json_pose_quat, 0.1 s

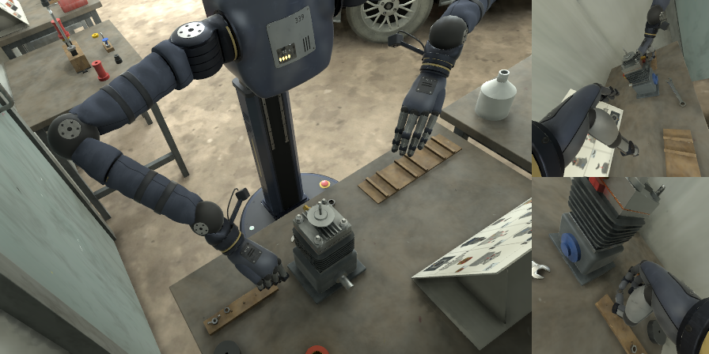R 460 -334 62, 5 3 -100, 89 46 6, 2, tips 18 34 106, 18 58 108, 7 45 66, -10 41 59, -21 41 53. L 440 75 248, 3 -19 -98, -47 87 -18, 96, tips 15 14 122, 21 -109 123, 4 -109 124, -13 -109 121, -28 -107 100. Base. Camera 896 -456 894, -63 25 -74, 52 84 -16
{"right": {"position": [0.460, -0.334, 0.062], "rotation": [0.014, 0.520, 0.854, 0.024], "gripper": 0.002, "thumb": [0.018, 0.034, 0.106], "index": [0.018, 0.058, 0.108], "middle": [0.007, 0.045, 0.066], "ring": [-0.010, 0.041, 0.059], "little": [-0.021, 0.041, 0.053]}, "left": {"position": [0.440, 0.075, 0.248], "rotation": [0.006, 0.241, -0.966, 0.095], "gripper": 0.096, "thumb": [0.015, 0.014, 0.122], "index": [0.021, -0.109, 0.123], "middle": [0.004, -0.109, 0.124], "ring": [-0.013, -0.109, 0.121], "little": [-0.028, -0.107, 0.100]}, "base": [0.000, 0.000, 0.000]}

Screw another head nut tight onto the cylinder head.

{"right": {"position": [0.468, -0.331, 0.098], "rotation": [0.014, 0.505, 0.863, 0.024], "gripper": 0.000, "thumb": [0.018, 0.036, 0.105], "index": [0.019, 0.054, 0.106], "middle": [0.007, 0.045, 0.065]}, "left": {"thumb": [0.015, 0.015, 0.122], "index": [0.021, -0.108, 0.123], "ring": [-0.013, -0.110, 0.121], "little": [-0.028, -0.107, 0.099]}}
